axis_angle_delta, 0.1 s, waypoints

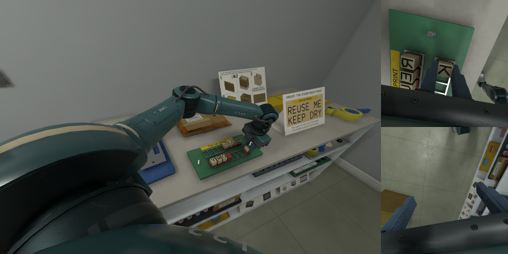R 306 -329 1148, 0 0 -100, 0 100 0, 110. L 591 154 917, 12 8 -99, -41 -91 -12, 24. Base. Head 44 38. Camera 91 60 1372, 57 55 -61, 70 -72 0

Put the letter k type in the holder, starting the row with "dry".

right position: 0.0 0.0 0.0
left position: -0.4 0.4 -0.7; rotation: -0.82 -0.56 0.06 11.0; gripper: 1.1
base: 0.0 0.0 0.0
head: -0.1 0.0
